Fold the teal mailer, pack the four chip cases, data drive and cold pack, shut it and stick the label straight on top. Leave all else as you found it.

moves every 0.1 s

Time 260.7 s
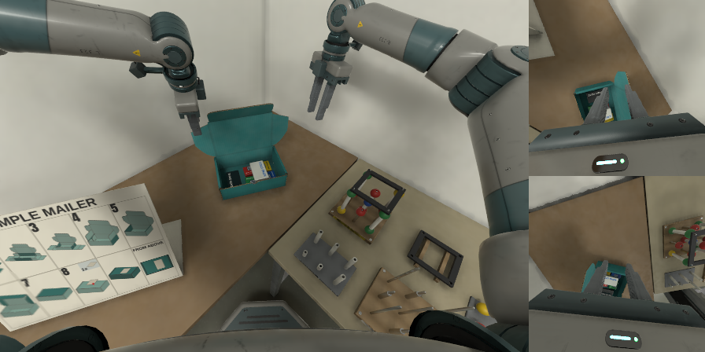C550 R542587400493600496537499407042e600532337 L446586379486595528476469592038e384505316 E498550

R456494528500508489500 L486504521479500495500
R456498528501508489500 L488507522479500495500
R462510527501506491500 L491513525479499495500
R470523526501505493500 L493520525480499495500
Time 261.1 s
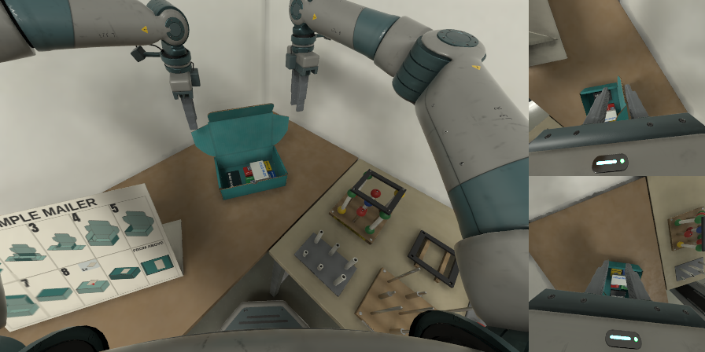C550 R527586410504600495528494404039e573529343 L441588387492600503475495597038e389512322 E498550

R483536519 L495530520487500497500e529529525
R493541512 L497538512
R501539503 L499537502499500500500
R504531497 L500531496
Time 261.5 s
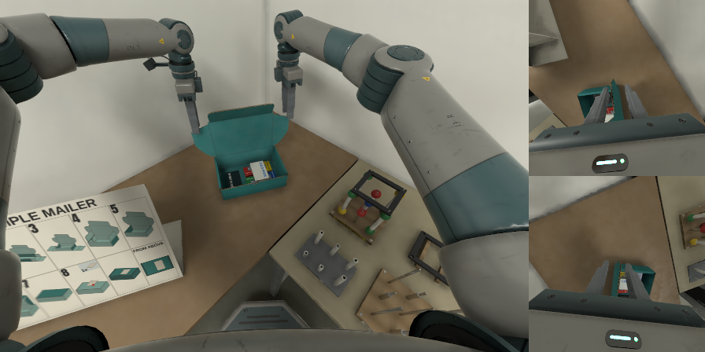C550 R523599415508600495525493403039e562536344 L440600392495599490475508596038e396521328 E498550

R504519495 L500519495
hold
hold
hold
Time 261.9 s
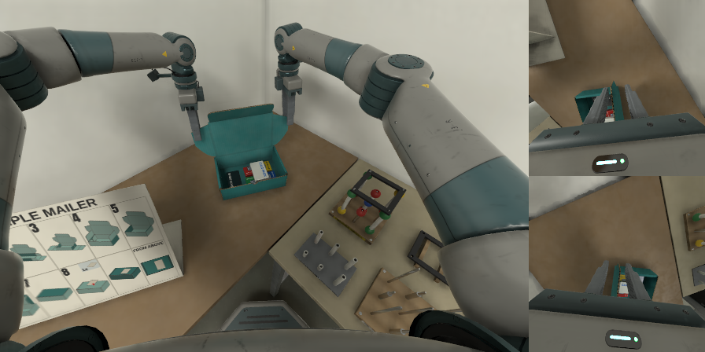C550 R524604415508600495525494403039e564538345 L440605392495599491475508596038e395524328 E498550

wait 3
R502499498
L502499499
hold
hold
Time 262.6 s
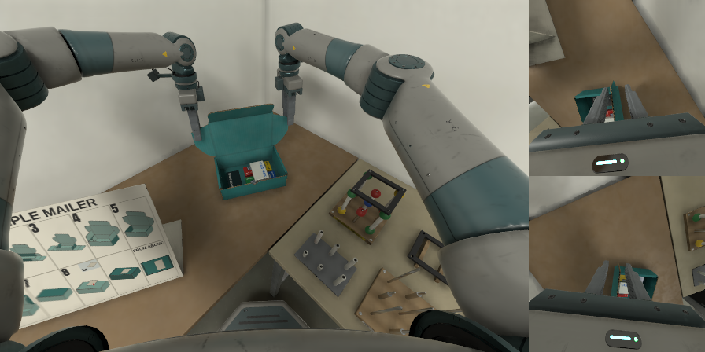C550 R524605415508600495525494403039e565538345 L440605392495599491475508596038e395524328 E498550

hold
hold
R499500495502500502494 L495498493503500499487
R497501491504499504500 L491498488506499498462
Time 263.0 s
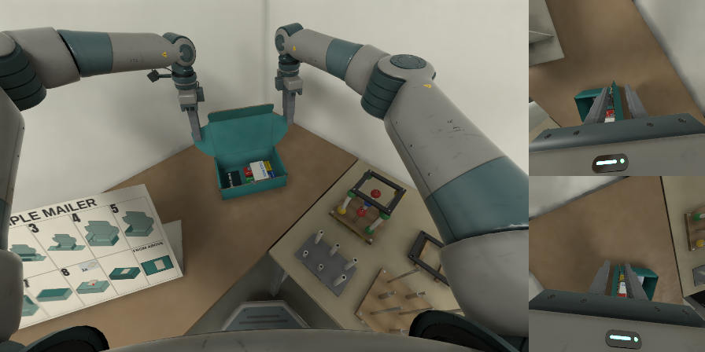C550 R524605414507600496525495403033e565538345 L439605391496600492475506597038e394524328 E498550

R498501491504499505494 L490497488
R499499493
R500499497500500502494
R500500499 L501500500500500500500
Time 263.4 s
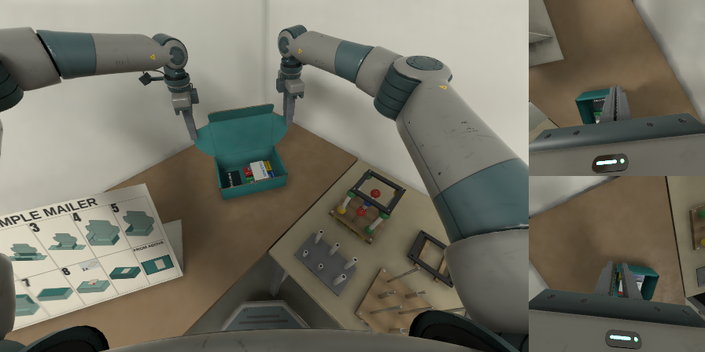C550 R523605413503600499526498404020e572539345 L437605389497600496474503596002e388523325 E498550

R500500499500500500494
hold
R501499498500500500495
hold
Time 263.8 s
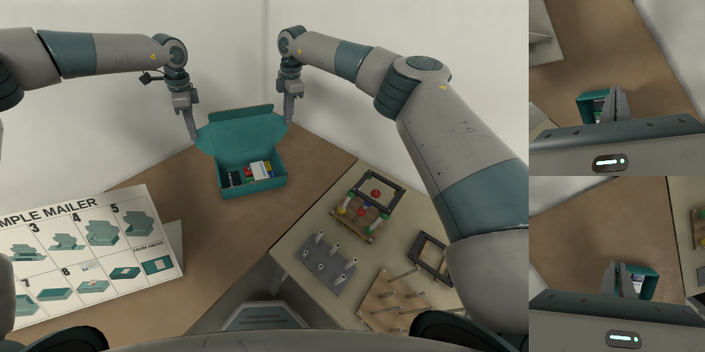C550 R523605413503600499526498404009e572539345 L437605389497600496474503597002e388523325 E498550

R501499499500500500497
hold
R501499499500500500497
hold
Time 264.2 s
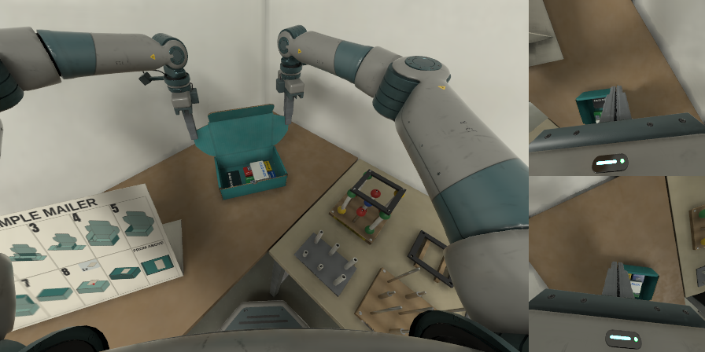C550 R523605413503600499526498404002e572539345 L437605389497600496474503597002e388522325 E498550

hold
hold
hold
R502498495501508500504 L502500495500492500500
R503498490501516500500 L503500491500484501500
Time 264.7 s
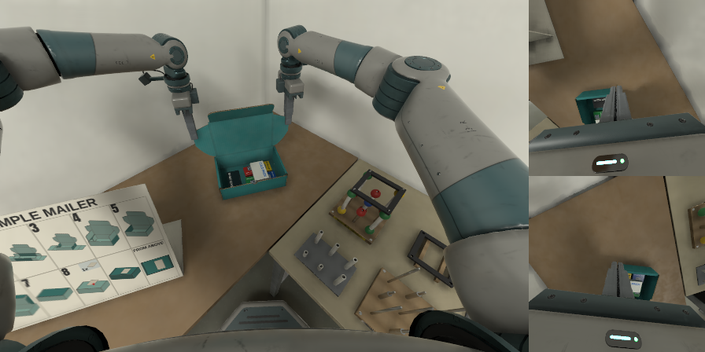C550 R523605412504600498522498403002e572539345 L437605389497600496470503595002e388522324 E498550

R503498487501522500500 L505500488500478501500
R502498486501523500500 L506500487500477501500e501495499
R501498487501523500500 L506500488500476501500
R501498486501524500500 L507500488500476500500
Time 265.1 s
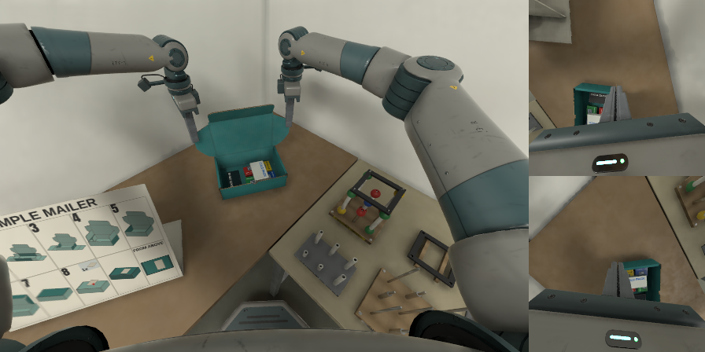C550 R524605409504600499499499400002e577539344 L439605385497600496449502586002e387520323 E498550

R500498486501524500500 L508500489500476500500
R499498486501524500500 L509500489500476501500
R498499486501524500500 L509500489500476501500
R497499486501524500500 L510500490501475501500
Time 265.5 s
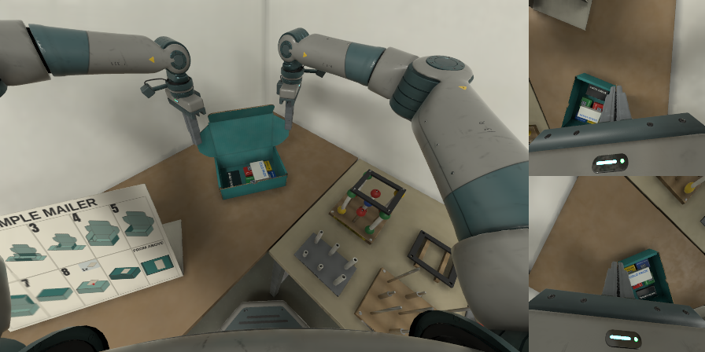C550 R523605404503600499468500405002e580538343 L442605382498600496425501566002e386518323 E498550

R496499486501524500500 L511501490501476500500
R495499486501524500500 L511501491501476500500
R495499487501524500500 L512501492501476500500e508495503
R494500487501524501500 L512501492501476500500
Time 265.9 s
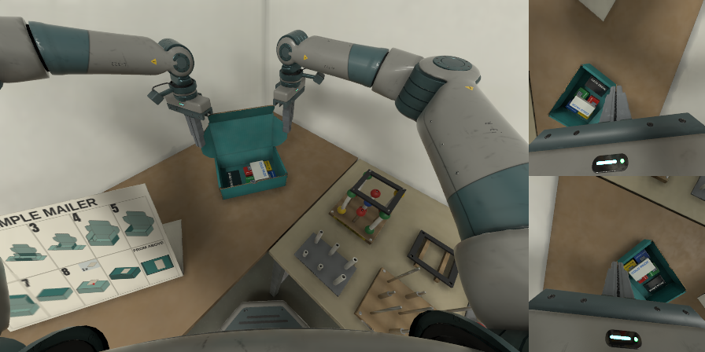C550 R521605400503600499443501418002e583538343 L446605379499600498409500542002e387517323 E498550

R494500488501523501500 L513501493501476500500
R494500489501523501500 L513501493501476500500
R493500489501523501500 L513501494501476500500
R492499490502524501500 L513501495502476500500
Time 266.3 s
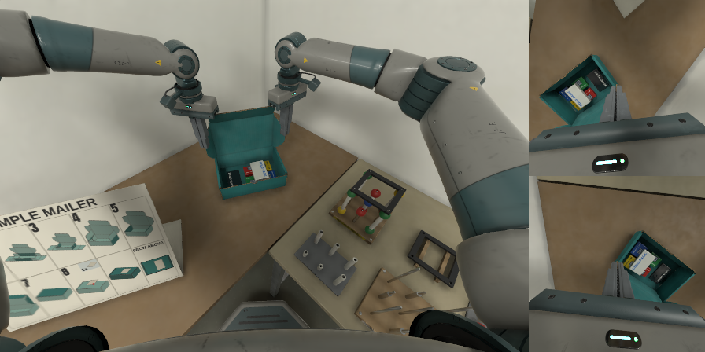C550 R519605396501600500425501434002e585538342 L449605377499600499402499519002e389514323 E498550

R491499490502524501500e499497500 L513501496502476500500
R491499491502524501500 L513501497502476499500
R490499491502524501500 L512501498502477499500
R489500492502524502500 L512502498503477499500
